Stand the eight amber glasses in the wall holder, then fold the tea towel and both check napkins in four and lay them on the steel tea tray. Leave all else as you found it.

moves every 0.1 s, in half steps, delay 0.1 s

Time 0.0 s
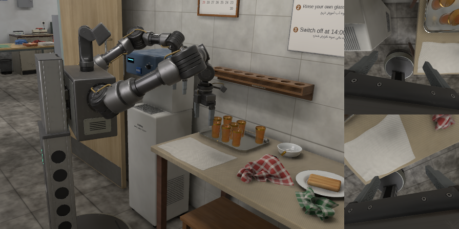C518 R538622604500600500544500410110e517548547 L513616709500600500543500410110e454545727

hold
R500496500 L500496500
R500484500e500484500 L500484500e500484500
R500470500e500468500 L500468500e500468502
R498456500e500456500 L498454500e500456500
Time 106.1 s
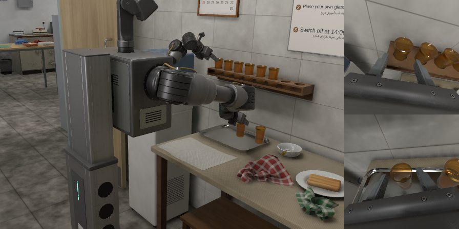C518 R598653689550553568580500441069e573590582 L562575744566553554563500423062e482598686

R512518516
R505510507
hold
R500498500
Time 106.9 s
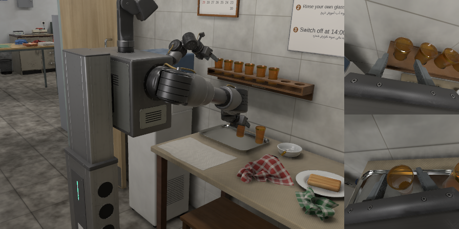C518 R601657693550553568580500440069e568593586 L562575744566553554563500423062e482598686

hold
R500500500500500500497
hold
R500500500500500500497
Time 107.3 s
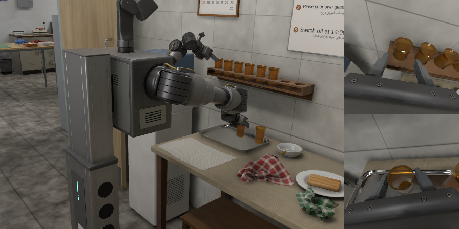C518 R601657693550553568580500441063e568593586 L562575744566553554563500423062e482598686

hold
R500500498500500500497
hold
R500500500500500500497
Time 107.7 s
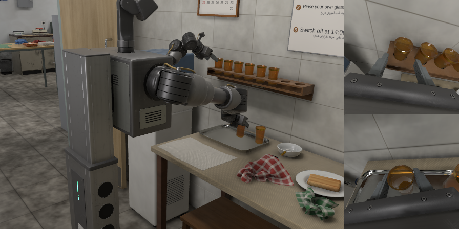C518 R601657693550553568580500441057e568593586 L562575744566553554563500423062e482598686

hold
R498498500500500500497
hold
R500498500500500500497
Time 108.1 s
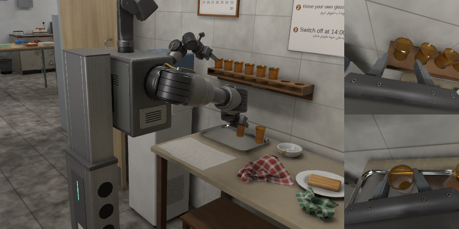C518 R601657693550554568580500441052e568593586 L562576744566553554563500423062e482598686

R500500500
hold
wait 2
R500488498
R500478498502500498500
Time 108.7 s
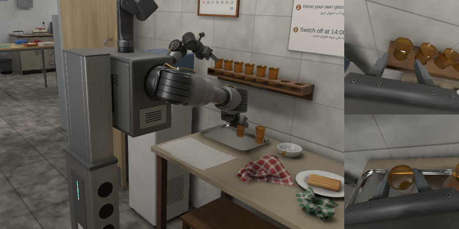C518 R601656693550554568580500441052e568593586 L562576744566553554563500423062e482598686

R500462500
R496452497e519468494
R491436493500502500500e526458487
R484428484e530454484
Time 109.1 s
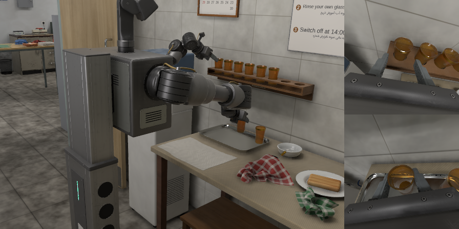C518 R600647692551553568580500440052e573587584 L562575744566553554563500423062e482598686

R481418479e533452478
R485410476e534450474
R496410469e532454470
R509410465500502500500e532452468
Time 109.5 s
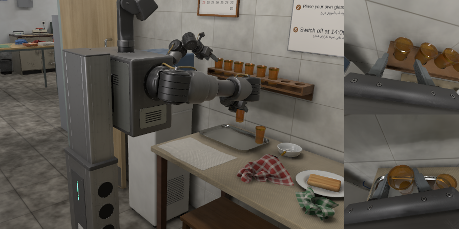C518 R597629687551553568580500440052e580577578 L562575744566553554563500423062e482598686

R523410461500504500500e531454466
R532414458500506500500e529454465
R536414456e529450464
R534418456500504502500e521452462
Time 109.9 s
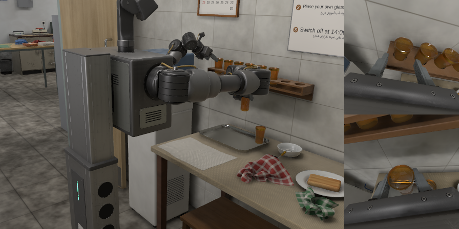C518 R602613679553552567578500438052e585570572 L562575744566553554563500423062e482598686

R536418456500504502500e523452467
R536416456500506500500
R534416456
R534416456500504500500
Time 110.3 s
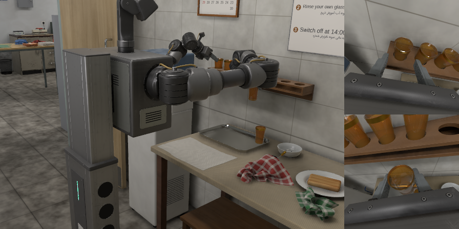C518 R610594669555552565576500436052e590558563 L562575744566553554563500423062e482598686

R536416456500506500500
R538418459500506500500e506448471
R545422464500506500500e504448472
R554428471
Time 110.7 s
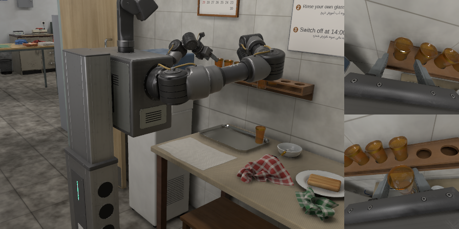C518 R618577660557552563574500433052e591548556 L562575744566553554563500423062e482598686

R570446489500504500500
R584468507500506500500
R584490523
R575502530
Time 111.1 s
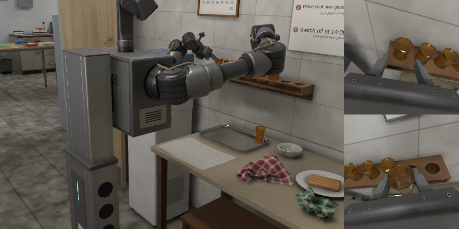C518 R634569660559553561572500431052e590544557 L562575744566553554563500423062e482598686

R561506528500502500500
R549504523
R534504517500502498500
R523504511
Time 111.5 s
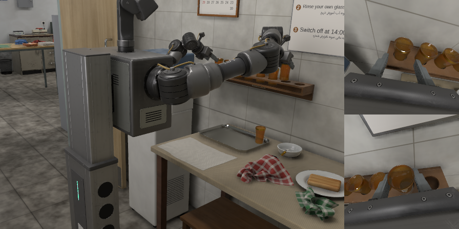C518 R645571665559553560571500430052e587545564 L562575744566553554563500423062e482598686

R511502506
R504502503
hold
hold
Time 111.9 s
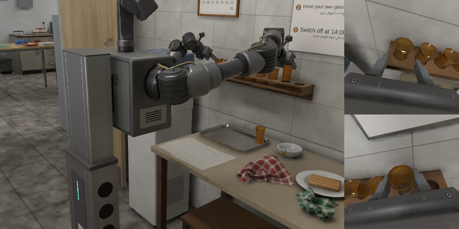C518 R647571666560553560571500430052e586546566 L562576744566553554563500423062e482598686

hold
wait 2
R500504500
R500508500
R500510500
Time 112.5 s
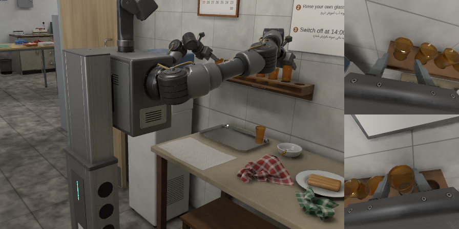C518 R647572666560553560571500430052e586546566 L562575744566553554563500423062e482598686

R500512500
R498512500
R498510500
R500510500
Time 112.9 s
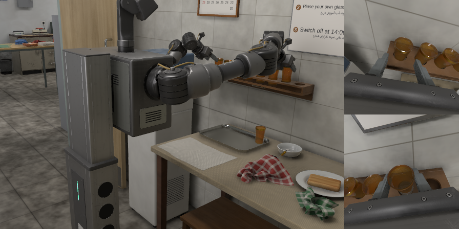C518 R647575666560553560571500430052e587548565 L562575744566553554563500423062e482598686

R500510498
R500512498e503500496
R498512500
R498510500
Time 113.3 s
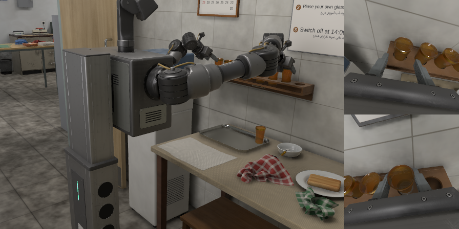C518 R647577666560553560571500430052e587549565 L562575744566553554563500423062e482598686

R500510498
R500508498
R500508500
R500506500
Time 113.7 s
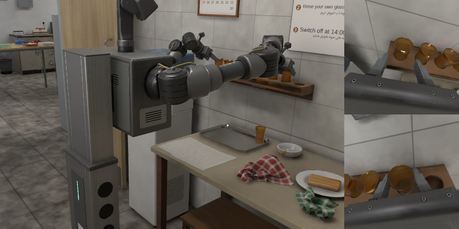C518 R647579666560553560571500430052e588550565 L562575744566553554563500423062e482598686

R500504500
R500504498
R500504498
R500504498
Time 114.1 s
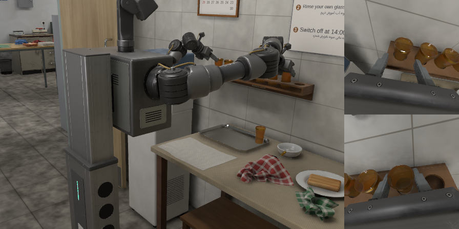C518 R646580666560553560571500430052e588551564 L562575744566553554563500423062e482598686

R500498498
hold
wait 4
R500498498500500500510
hold
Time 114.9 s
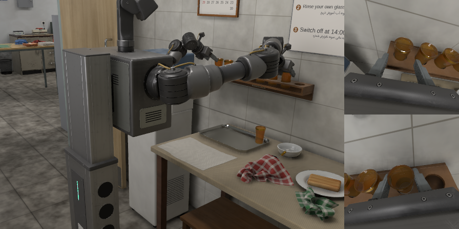C518 R646580666560553561571500430052e588551564 L562576744566553554563500423062e482598686

hold
hold
hold
hold
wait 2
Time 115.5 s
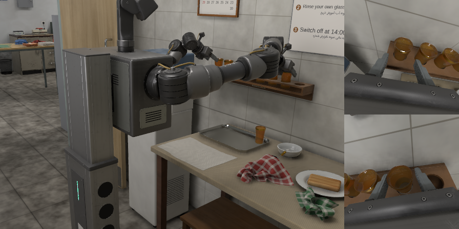C518 R647580666560553560571500430062e588550564 L562575744566553554563500423062e482598686

R498500502
hold
hold
hold
R493496491
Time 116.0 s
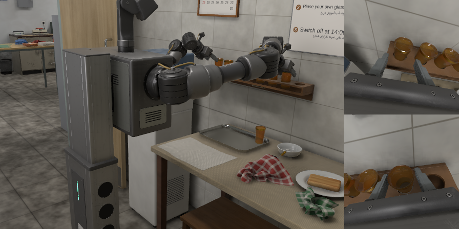C518 R646580666560553560571500430062e588551565 L562575744566553554563500423062e482598686

R484492482
R474488470
R465488463
R453496457
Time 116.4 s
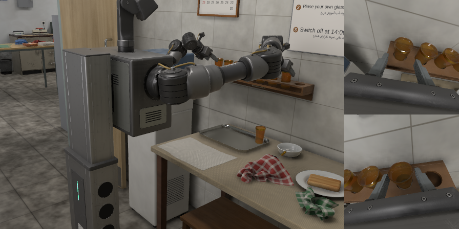C518 R642579662560552560571500430062e591550558 L562576744566553554563500423062e482598686

R443514458500498500503
R438544468e517520462
R438572480498496502503
R441588488498496502500
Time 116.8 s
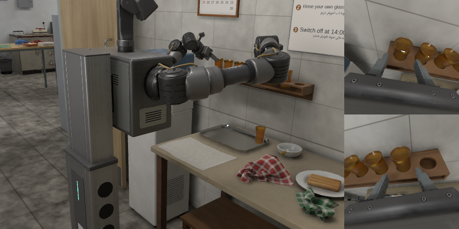C518 R631583655560552561572500430068e595554549 L562575744566553554563500423062e482598686

R444590493
R454594498500496500500
R461598503e502554498
R471600506e497550504
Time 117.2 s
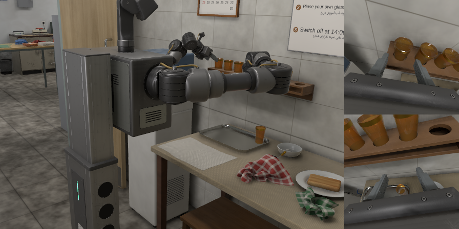C518 R620603654558553562573500432068e596566548 L562575744566553554563500423062e482598686

R476600513500500500505e497554510
R486602516e490560513
R489602519e490554515
R491596519500498500497e488548517
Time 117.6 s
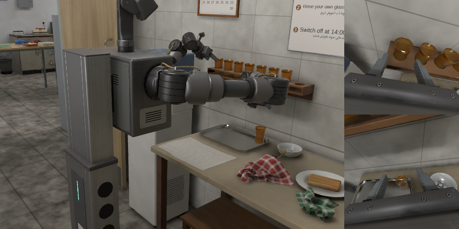C518 R616624657558553562573500432073e594577551 L562575744566553554563500423062e482598686

R494586517e485544518
R496572516e485538518
R494560511e488530515
R497542508
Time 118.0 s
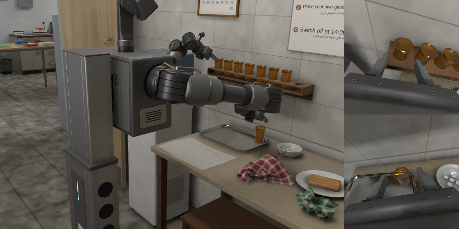C518 R615641660557553562574500432071e591585555 L562576744566553554563500423062e482598686

R497530506
hold
R500504502
hold
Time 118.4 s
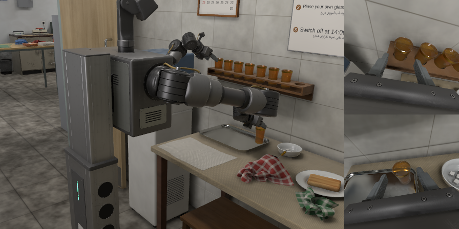C518 R614646661557553563574500433071e590587556 L562575744566553554563500423062e482598686

hold
hold
R503506504
R509514511
R516524518
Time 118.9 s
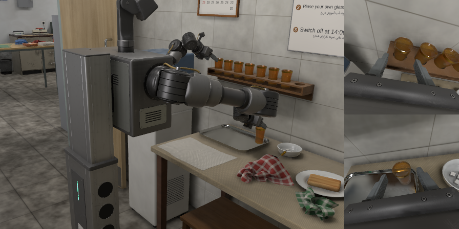C518 R615648662557553563574500433071e589588557 L562575744566553554563500423062e482598686

R521530523
R525534527
R523532527
R517526520
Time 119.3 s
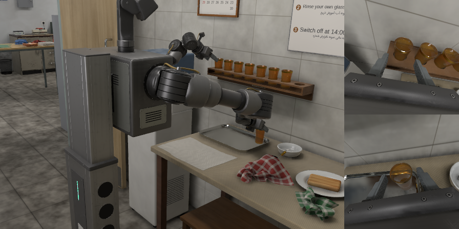C518 R620655668557553563574500433071e585592563 L562575744566553554563500423062e482598686

R512518514
hold
hold
R500498500
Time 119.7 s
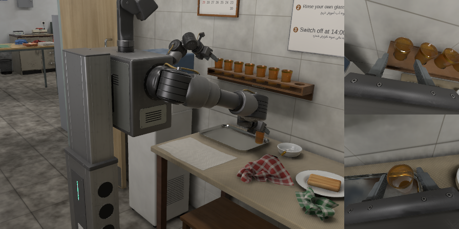C518 R622657670557553563574500433071e583594566 L562575744566553554563500423062e482598686

Re499494506
hold
hold
hold
R500500500500500500497
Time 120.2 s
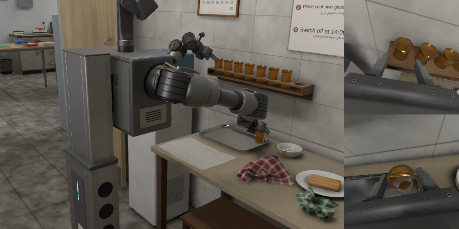C518 R622657670557553563574500433071e583593566 L562576744566553554563500423062e482598686

hold
hold
R498500500500500500497
hold
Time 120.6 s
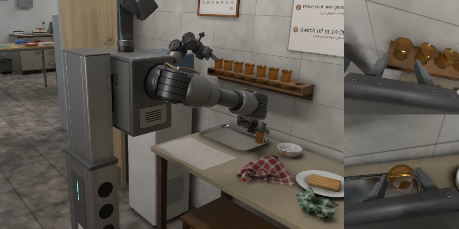C518 R622657670557553563574500433064e583593566 L562575744566553554563500423062e482598686

R500500500500500500497
hold
R500500500500500500497
hold
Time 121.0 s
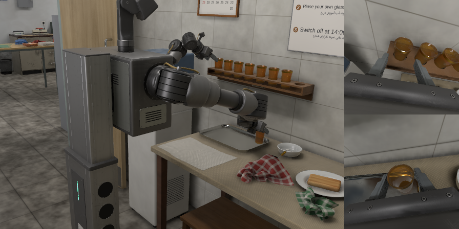C518 R622657670557553563574500433059e583593566 L562575744566553554563500423062e482598686

R500498500500500500497
hold
R500498500500500500497
hold
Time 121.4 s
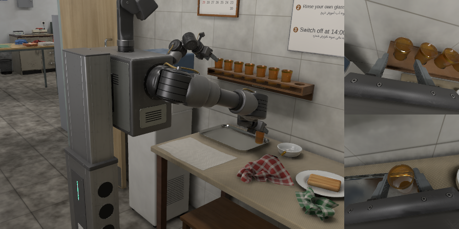C518 R622657670557553563574500433053e583593566 L562575744566553554563500423062e482598686

R500500500500500500497
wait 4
R500490500
R500478500
R498460498
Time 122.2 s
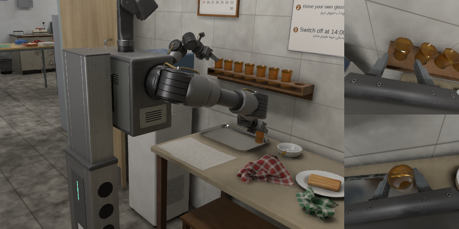C518 R622655670557553563574500433052e584592566 L562576744566553554563500423062e482598686

R495450495
R487436488502502500500e523462481
R480426481
R477414475
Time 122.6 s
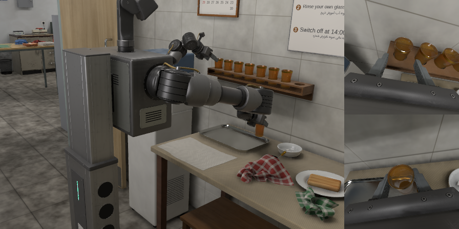C518 R620645668558553563573500432052e587588563 L562576744566553554563500423062e482598686

R480408471
R492404469e522450469
R504404466498502500500e520448472
R519406466500504500500e518448472
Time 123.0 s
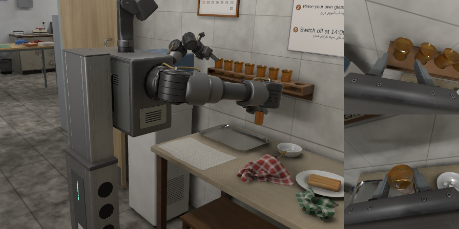C518 R617623661558553562573500432052e593576555 L562575744566553554563500423062e482598686

R525406463500504500500e512448471
R529408462500504502500e510448471
R529406464500504502500e511446475
R529406464500504500500
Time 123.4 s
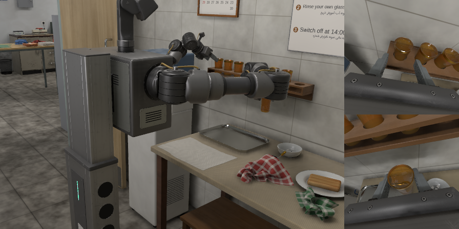C518 R623604654559553561571501430052e596565549 L562576744566553554563500423062e482598686

R529406464498504500500
R529410464498504500500
R531408464500504500500
R535410466500504500500e499446478
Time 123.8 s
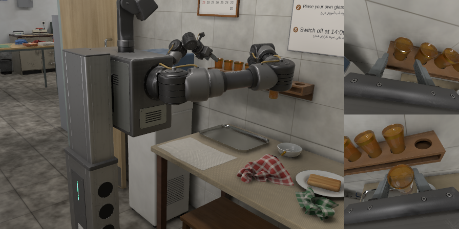C518 R629585646561553559570500428052e596555543 L562575744566553554563500423062e482598686

R544412474500504500500e496446485
R562430490500506500500e494462503
R575454510e491476519
R581480527500504500500e488486533
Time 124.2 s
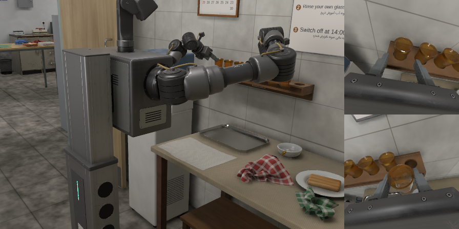C518 R641570643563553557567500426052e595546543 L562575744566553554563500423062e482598686

R576500534
R564506533500502498500
R551506527
R536504521
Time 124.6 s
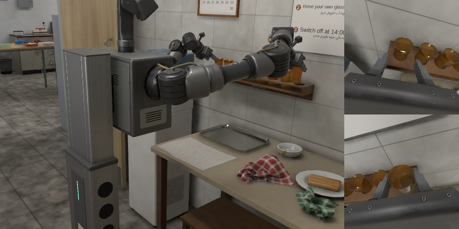C518 R655571650563553556566500425052e592546552 L562576744566553554563500423062e482598686

R524504515
R513502508
hold
hold
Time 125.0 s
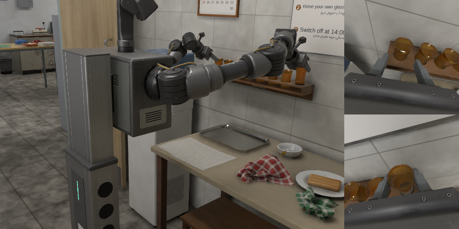C518 R658571652563553556566500425052e591546556 L562576744566553554563500423062e482598686

hold
R500502500
R500508500
R500512500
R500510500
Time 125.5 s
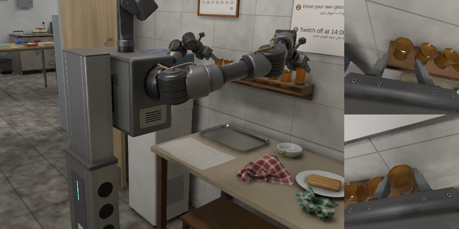C518 R658573652564553556566500425052e591548556 L562576744566553554563500423062e482598686

R498510500
R498510500
R498510500
R500510500
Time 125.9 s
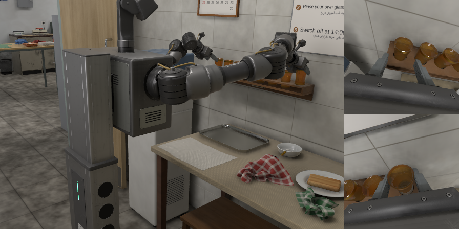C518 R658575652564553556566500425052e592549555 L562575744566553554563500423062e482598686

R500512500
R500512500
R498512500
R498510500
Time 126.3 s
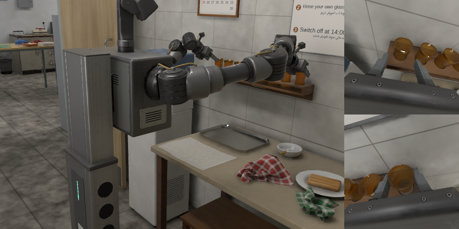C518 R658578652564553556566500425052e592551555 L562575744566553554563500423062e482598686

R500508500
R500506500
R500506500
R498506498
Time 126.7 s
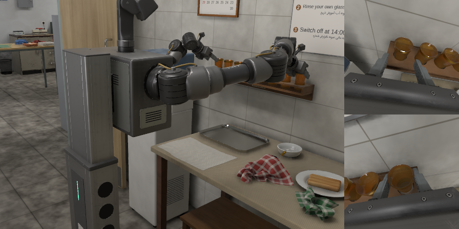C518 R658579652564553556566500425052e593552555 L562575744566553554563500423062e482598686

R498506498
R500506500
R500504500
R498506500
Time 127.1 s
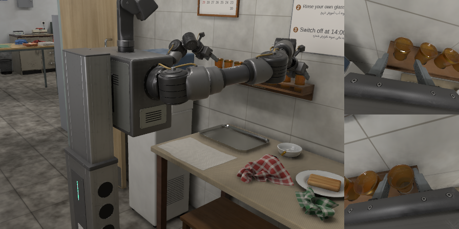C518 R658580652564553556566500425052e593553554 L562575744566553554563500423062e482598686

R498508500
R500500500
hold
hold
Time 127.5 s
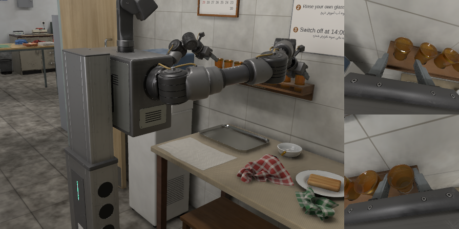C518 R658580652564553556566500425052e593553554 L562575744566553554563500423062e482598686

hold
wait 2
R500500500500500500510
hold
hold
